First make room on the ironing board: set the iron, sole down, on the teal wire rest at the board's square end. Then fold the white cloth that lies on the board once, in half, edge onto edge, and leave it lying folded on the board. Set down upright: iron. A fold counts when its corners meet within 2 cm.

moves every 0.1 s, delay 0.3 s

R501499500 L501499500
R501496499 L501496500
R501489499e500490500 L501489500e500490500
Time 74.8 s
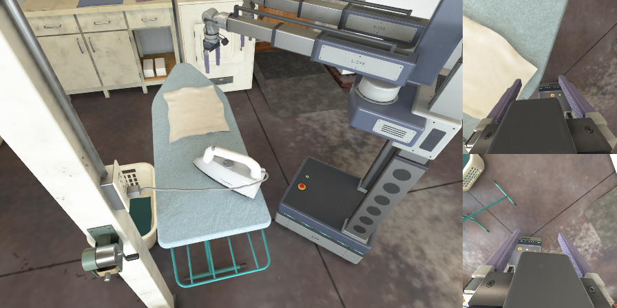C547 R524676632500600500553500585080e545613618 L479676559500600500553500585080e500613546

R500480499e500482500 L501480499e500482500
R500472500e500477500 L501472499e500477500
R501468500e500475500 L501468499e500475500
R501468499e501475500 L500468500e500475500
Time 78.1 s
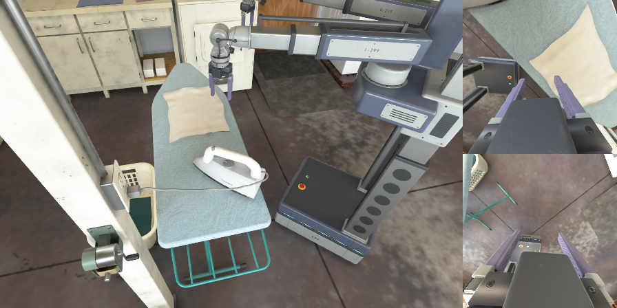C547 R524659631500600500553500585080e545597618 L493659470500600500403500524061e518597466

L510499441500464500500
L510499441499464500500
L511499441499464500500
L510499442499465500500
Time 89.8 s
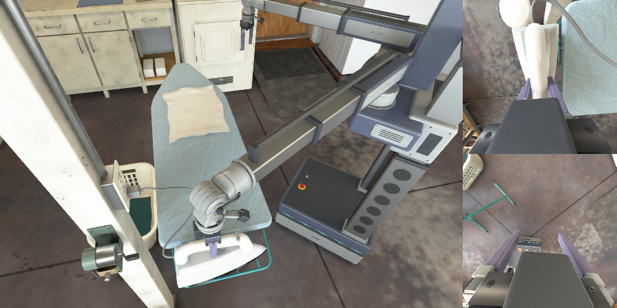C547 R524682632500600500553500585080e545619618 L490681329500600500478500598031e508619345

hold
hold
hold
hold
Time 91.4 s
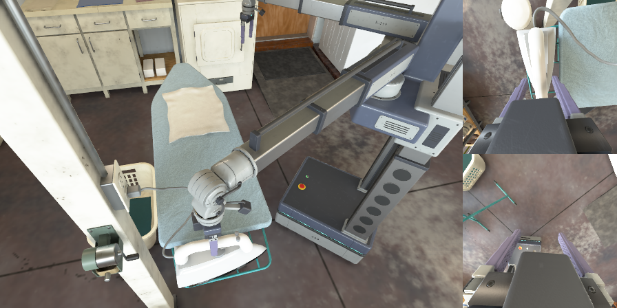C547 R524669631500600500553500585080e545605618 L490669328500600500478500598052e509605345

hold
hold
L501498502
L500498509500501500500
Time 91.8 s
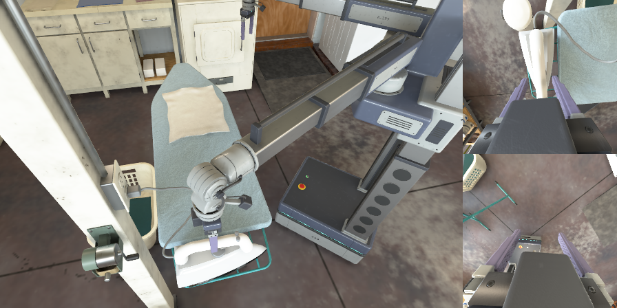C547 R524666631500600500553500585080e545604618 L490667329500600500478500598052e509604346

L500498517
L499498526500502500500
L499498532500503500500
L498498539499504500500
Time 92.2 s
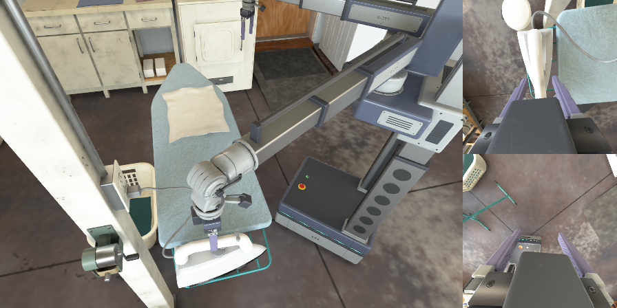C547 R524666631500600500553500585080e545604618 L489667332500600500479500598052e509604348

L498498544499504500500
L498498551500505501500
L497498556500505501500
L497498559500506500500
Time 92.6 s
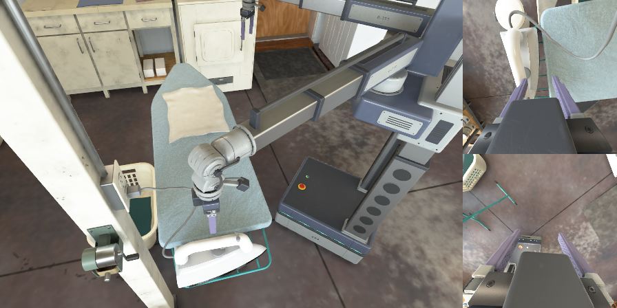C547 R524666631500600500553500585080e545604618 L489666346500600499483501599052e509604362

L497498559500506500500
L497499559500506500500
L497498558500505500497
L497498558499505500500
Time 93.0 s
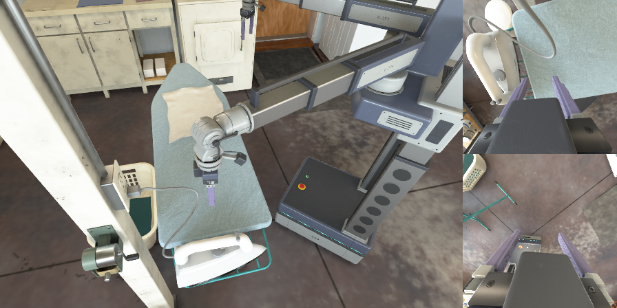C547 R524666631500600500553500585080e545604618 L487666368500600499491501600052e509604382

L497499558500505500500
L497499559500506501500
L497499559500506501496
L498499559500506500500
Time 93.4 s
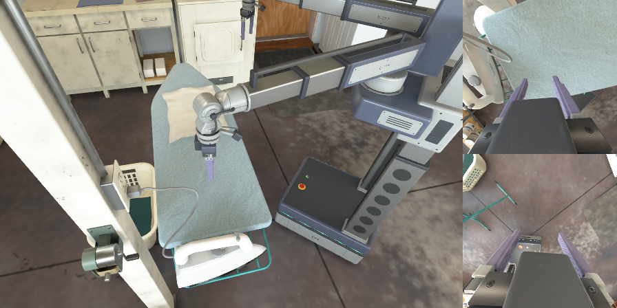C547 R524666631500600500553500585080e545604618 L486666391499600498498502600051e509604403

L497499559500505500497
L497499558500505500500
L497499558500505500500
L497499558500506500500
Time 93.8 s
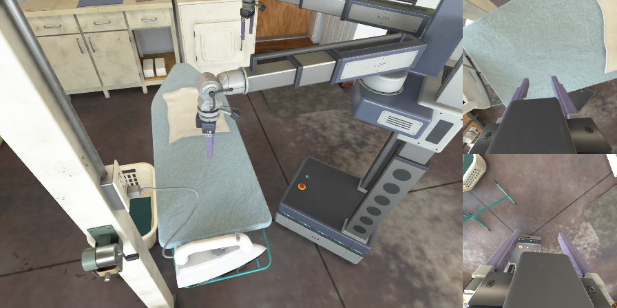C547 R524666631500600500553500585080e545604618 L485666412499600498506503600044e509604418

L497499559500506501495
L497499559500506501500
L497499559500505500500
L497499559500505500500
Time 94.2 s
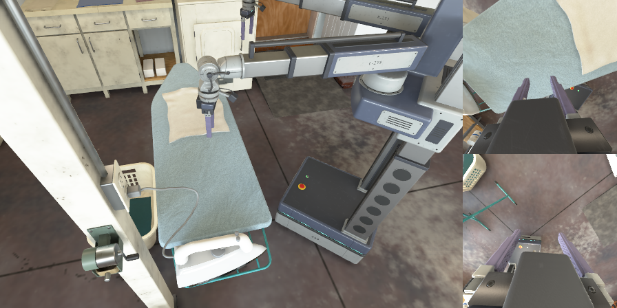C547 R524666631500600500553500585080e545604618 L483666438498600497514503599039e509604443

L497499558500506500500
L497499558500506500500
L497499558500506500497
L497499558500505500500
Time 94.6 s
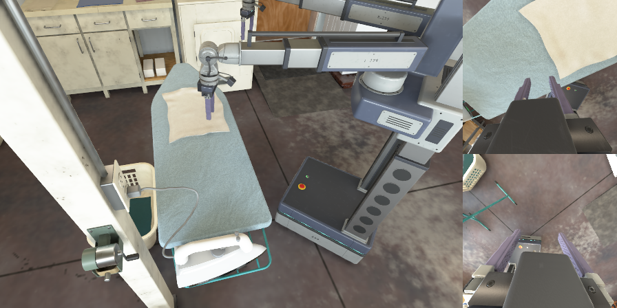C547 R524666631500600500553500585080e545604618 L482666461498600496521504598039e508604463

L497499558500505500500
L497499559500506500500
L497499558500506500500
L497499558500506500500
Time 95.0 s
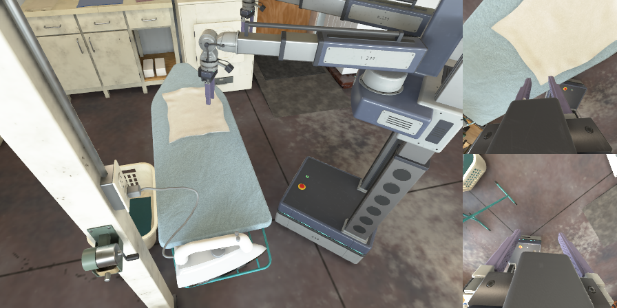C547 R524666631500600500553500585080e545604618 L480666481498600496528505596036e507604478

L497499559500505500500
L497499559500505500500
L497499558500505500500
L497499557500506500500
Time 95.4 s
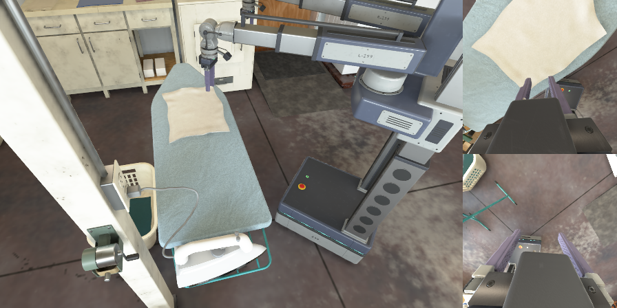C547 R524666631500600500553500585080e545604618 L479666507498600495536506593036e504604503

L497499557500506500500
L497499553500505501500
L497499548500504501500
L498499540500504500500
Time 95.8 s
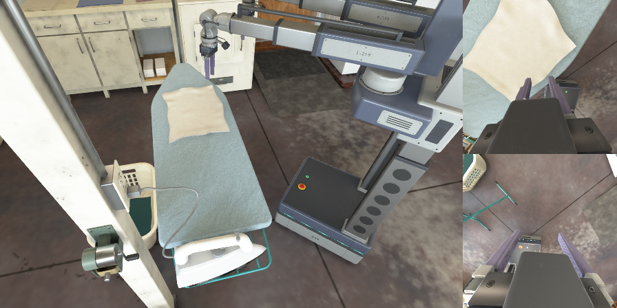C547 R524666631500600500553500585080e545604618 L478666528497600494542506590036e502604518

L499499535500504500500
L499499528500503500500
L499499522500502500500
L500499512
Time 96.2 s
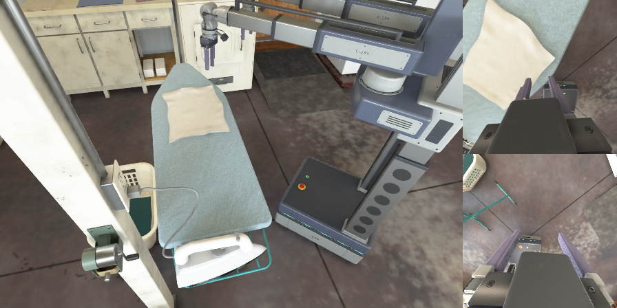C547 R524666631500600500553500585080e545604618 L476666548497600494548507587036e500604539

L501499505
hold
hold
hold
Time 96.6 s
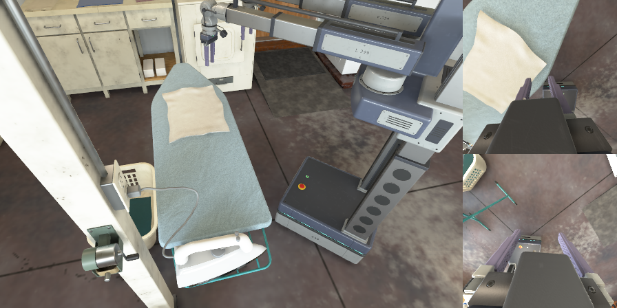C547 R524666632500600500553500585080e545604618 L476666554497600494550507587036e499604544

L501499501
L501499502
L501499503
L501499502
hold
L501499500
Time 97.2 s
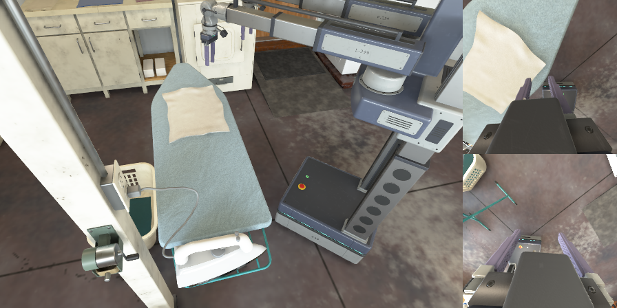C547 R524666632500600500553500585080e545604618 L476666554497600494550507587036e500604545

hold
L501499500
hold
R501500500 L501500500
R501505500e500506500 L501505500e500506500
R500512499e500514500 L501512500e500514500
R500520499e500520500 L501520499e500520500
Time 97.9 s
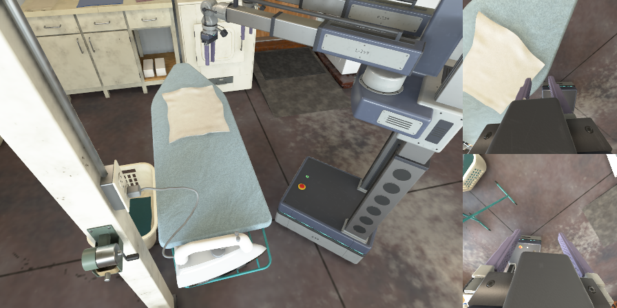C547 R524667631500600500553500585080e545604618 L476666555497600494550507587036e500604546

R500526499e500523500 L501526499e500523499
R501531500e500525500 L500531499e499525499
R501529500e500525500 L500529500e499525499
R501529500e500524500 L501529500e500524500
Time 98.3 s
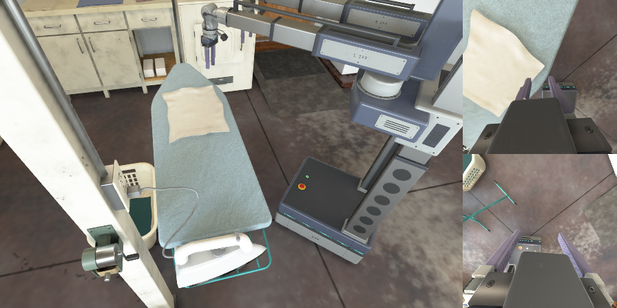C547 R524674631500600500553500585080e545611618 L476673555497600494550507587036e500611545

R501530499e500524500 L501530500e501524500
R501530499e500524500 L501530499e500524500
R501529499e500524500 L501529499e500524500
R500530500e500524500 L501529499e500524500
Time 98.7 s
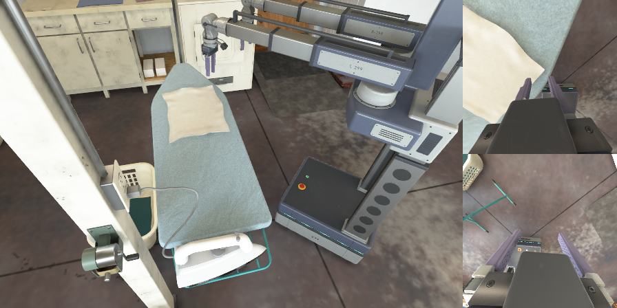C547 R524684632500600500553500585080e545621618 L476683555497600494550506587036e500621545

R501529500e500524500 L501529500e500524500
R501528500e500524500 L500528500e500524500
R501525500e500524500 L500525500e500524501
R500518499e500519500 L501518500e501519501
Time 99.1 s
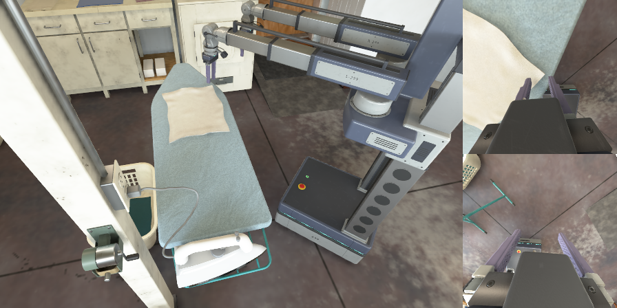C547 R524694631500600500553500585080e545631618 L476693555497600494550507587036e500631545

hold
R501500499
R499500500 L499501500
R500500500 L500500500
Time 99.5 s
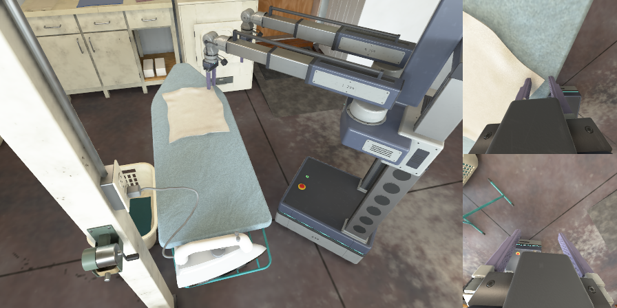C547 R524700631500600500553500585080e545638618 L476700555497600494550507587036e500638546

hold
hold
hold
L500499500501500500491
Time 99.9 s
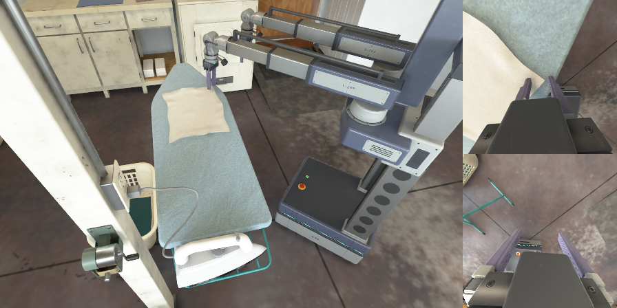C547 R524701631500600500553500585080e545638618 L476701555497600494550507587036e500638546

hold
hold
L500499500500500500500
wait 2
L501499501503500498490
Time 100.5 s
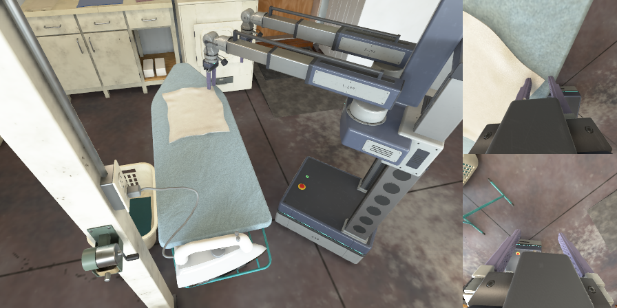C547 R524701631500600500553500585080e545638618 L476701555496600494549507587028e500638545

L500500500509500495490
L500499500516500491492
L500497499519500490500
L499495498517500490491
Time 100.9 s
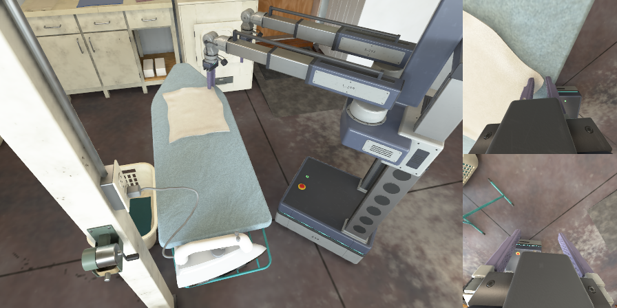C547 R524701631500600500553500585080e545638618 L476701555498600495549505587019e498638543

L498496497
L499498497505500497494
L499498497
L499498497
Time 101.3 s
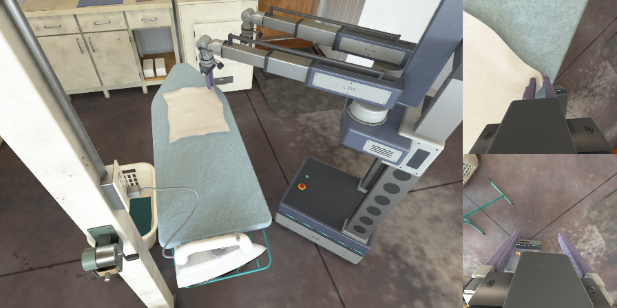C547 R524701631500600500553500585080e545638618 L475700554509598516548482585009e492638532

hold
hold
hold
L500499499501500503500
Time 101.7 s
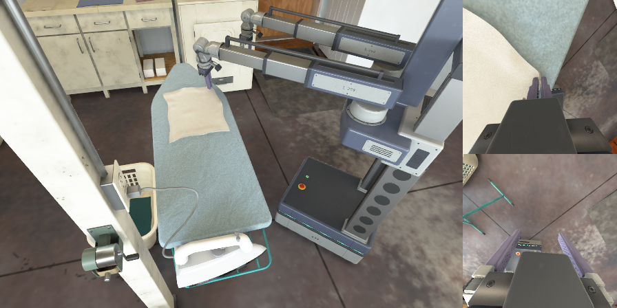C547 R524701631500600500553500585080e545638618 L475699553510598518548479585005e491638530

L500499499502500506500
L501498498504499509500
L501496497505498512500
L502494494507497515500
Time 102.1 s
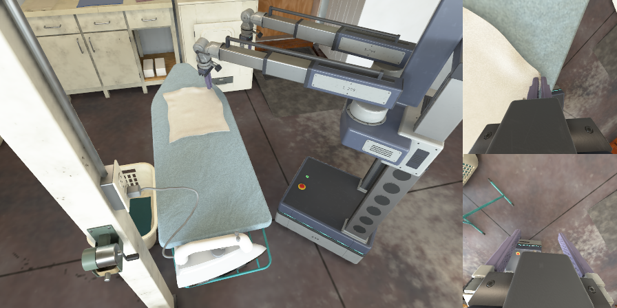C547 R524701631500600500553500585080e545638618 L475699552507598520549479585004e493638529

L503491492507496517495
L504488489508495518500
L505486487508493517500
L505483484509491516500
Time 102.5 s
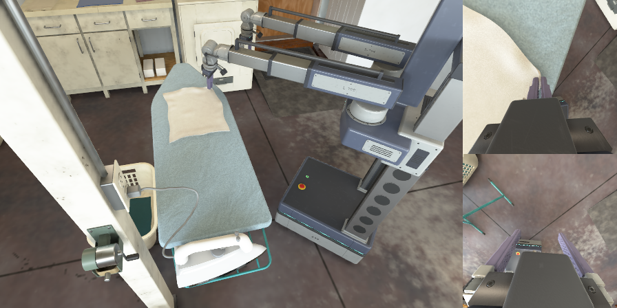C547 R524701631500600500553500585080e545638618 L475698551488595528550482585004e505638522

L506481482509490515500
L507479479510489515500
L508478476510489514500
L508477473511488512500
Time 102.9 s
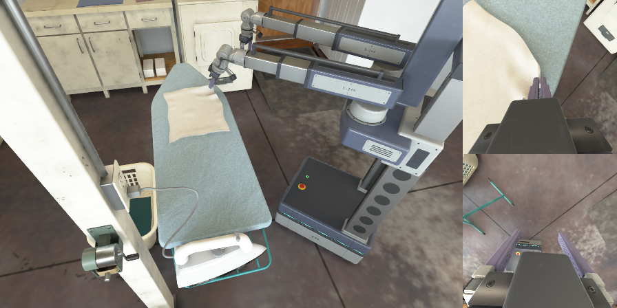C547 R524701631500600500553500585080e545638618 L476693546467588535545482588003e518638515

L509476470513487511500
L510476468514487509500
L511476465514487507500
L512479461514486505500
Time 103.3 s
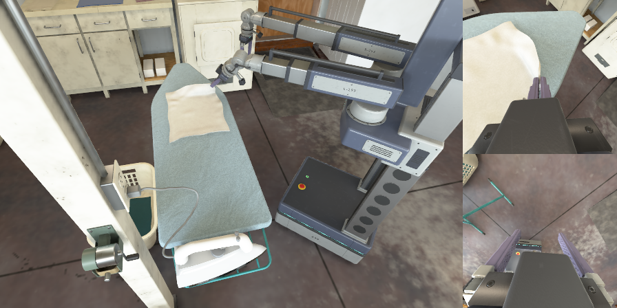C547 R524701631500600500553500585080e545638618 L480684534444573540533475591003e538638500

L513483457514486502500
L513490454514486498500
L513496453513486494500
L513504455511487490500
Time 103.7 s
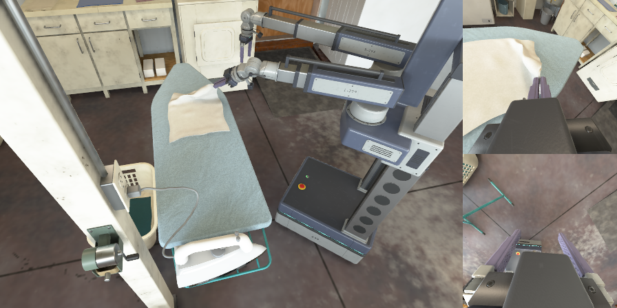C547 R524701631500600500553500585080e545638618 L484677522433561542521461590003e548638490

L513511457509487487500
L512516461507488485500
L511519463505489483500
L510521467503489483500
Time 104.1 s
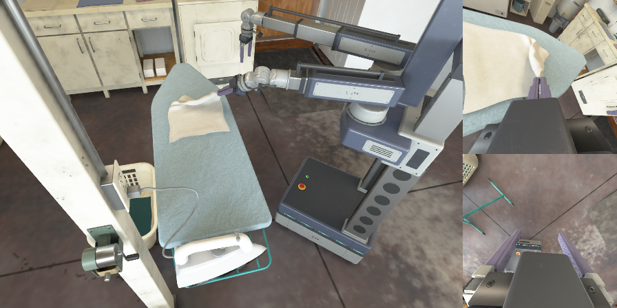C547 R524701631500600500553500585080e545638618 L489676503431561540500446584003e556638476

L509522470501490482500
L509522472499490482500
L508521474498490482500
L507520477497490482500
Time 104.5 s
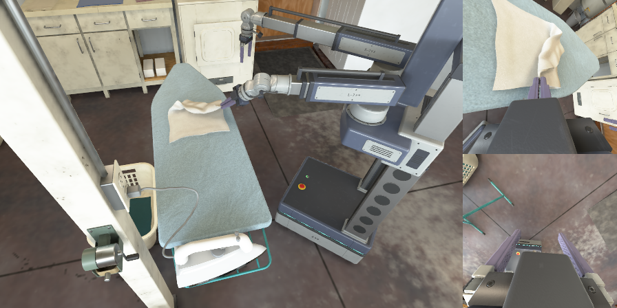C547 R524701631500600500553500585080e545638618 L493685488442575533472444578002e554638466

L507519479496491482500
L506516482495493484500
L505512486495495486500
L503509490495497489500
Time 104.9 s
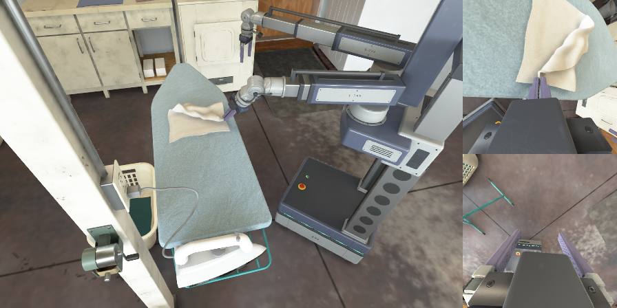C547 R524701631500600500553500585080e545638618 L496693478458588524450456574002e547638463

L502506493496498492500
L502503495497499495500
hold
hold
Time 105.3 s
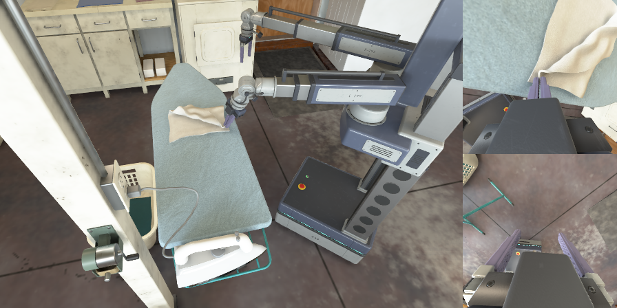C547 R524701631500600500553500585080e545638618 L497697474471594516440469574003e540638463

hold
hold
L500499500500500500517
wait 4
L501499500
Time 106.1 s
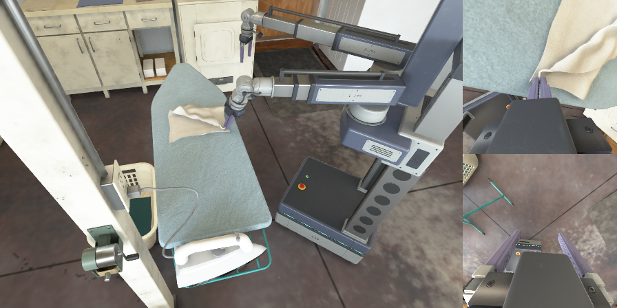C547 R524701631500600500553500585080e545638618 L497698474473595516439470574003e539638463

hold
hold
hold
hold
hold
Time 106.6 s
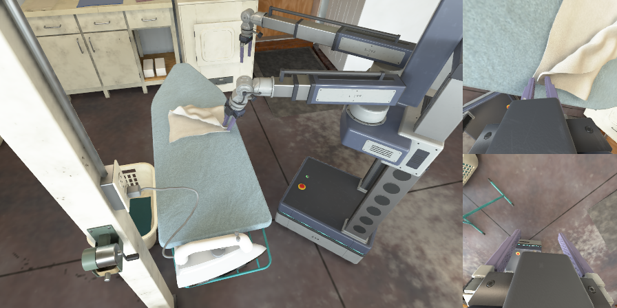C547 R524701631500600500553500585080e545638618 L497698473473595515439471574020e539638463

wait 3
R501498500 L501498501
R501492500e500493500 L501492501e500493501
R500484500e500485500 L500484500e500485501
R500476500e500479500 L500476500e501479500
R500472500e500476500 L501472500e501476500
R501474500e500475500 L501474500e501475500
R501479500e500480500 L501479500e500480500
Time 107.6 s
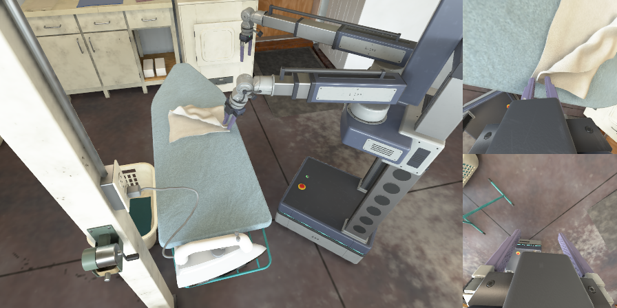C547 R524697631500600500553500585080e545633618 L497694474473595515439471574020e539633463

hold
L500497500
hold
hold
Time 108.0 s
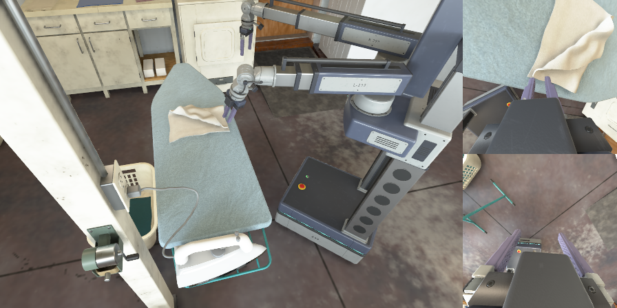C547 R524688631500600500553500585080e545625618 L497685474473595515439471574020e539625463

hold
L495500506498504500500
L487501512496508499500
L478502520493512498500
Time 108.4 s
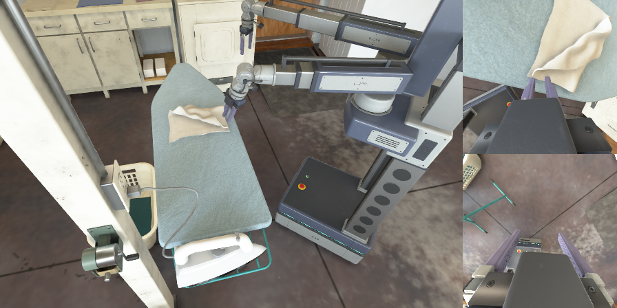C547 R524688631500600500553500585080e545626618 L497685474473595515439471574020e539626463

L473503525492515497503
L471502528492517497500
L470502529492518496510
L471502528492517496500
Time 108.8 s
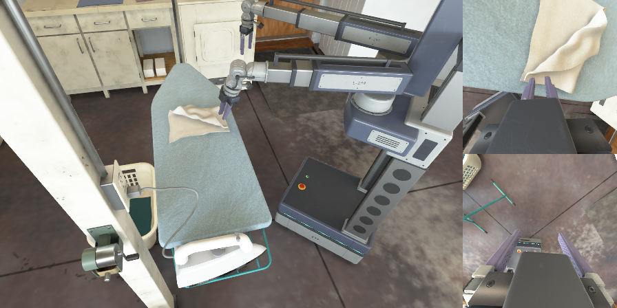C547 R524688631500600500553500585080e545626618 L490686480477597511450478584020e529626471

L470501529492517496514
L470501528493517496500
L471500528494518495500
L471500528494518495500
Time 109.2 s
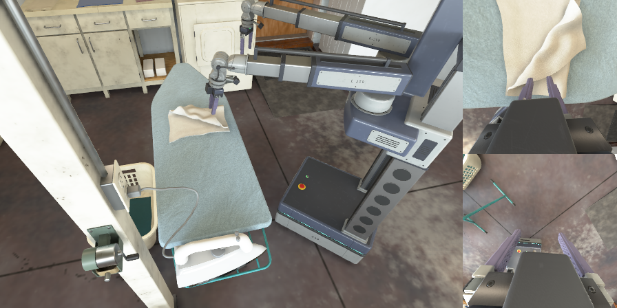C547 R524688631500600500553500585080e545626618 L478688492485599505471491595034e512626484

L470500528494518495500
L471499528494517495500
L471499527495517494500
L476498523496515495500
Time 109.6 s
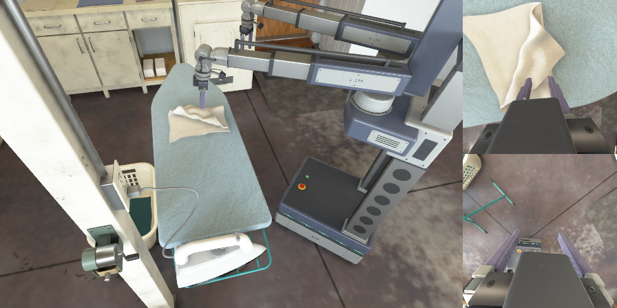C547 R524688631500600500553500585080e545626618 L466688503492600499495500600034e495626497

L482498517497511496500
L491498510498506498500
hold
hold
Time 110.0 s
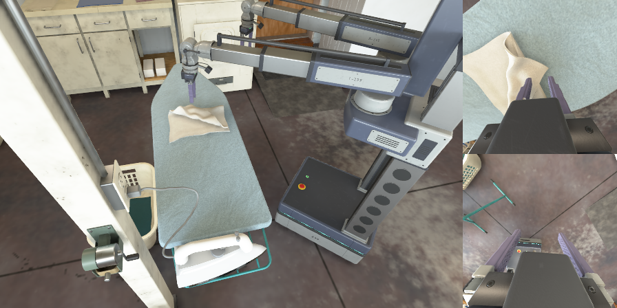C547 R524688631500600500553500585080e545626618 L457688512498600494514506599034e483626507

L501498499
hold
hold
R501501500 L501501500
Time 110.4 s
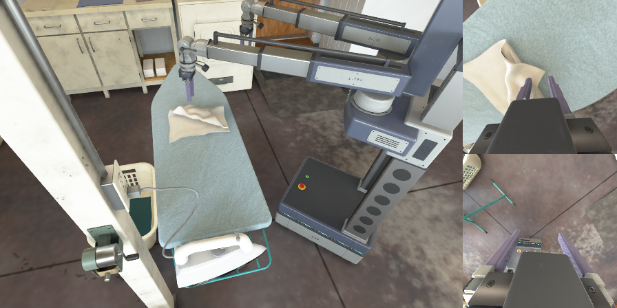C547 R524688631500600500553500585080e545626618 L455688513499600493517507598034e480626510

R501507500e500509500 L501507500e500509499
R501516500e500517500 L501516500e500517499
R500524500e500522500 L501523500e500522499
R500526500e500525500 L500526500e500525499
R501523500e500524500 L500523500e500524500
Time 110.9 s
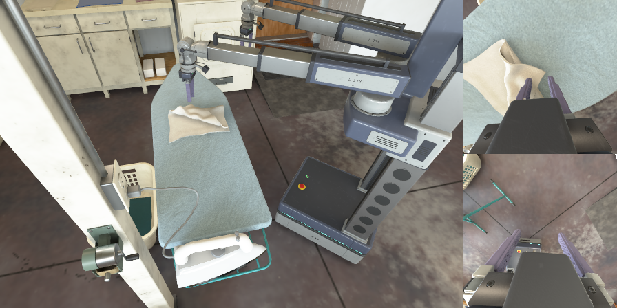C547 R524691631500600500553500585080e545629618 L455691513499600493517507598034e480629510

R501516499e500517500 L501516500e500517500
hold
hold
L501500500
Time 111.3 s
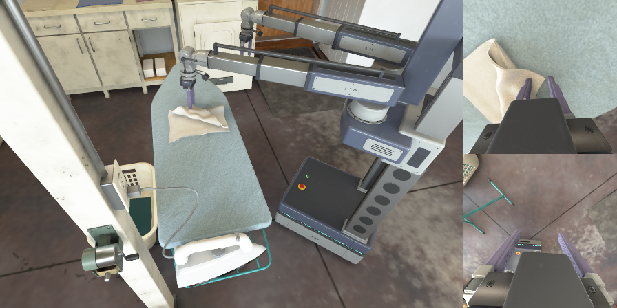C547 R524701631500600500553500585080e545638618 L455701513499600493517507598034e479638510

hold
L501500500
L501500500502500500492
hold
hold
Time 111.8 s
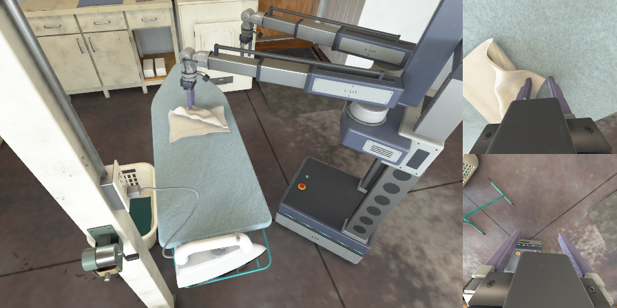C547 R524701631500600500553500585080e545638618 L455701513498600492518509598034e479638511

hold
L502500503503500499497
hold
L502500503503499499490
L501501503509499498490
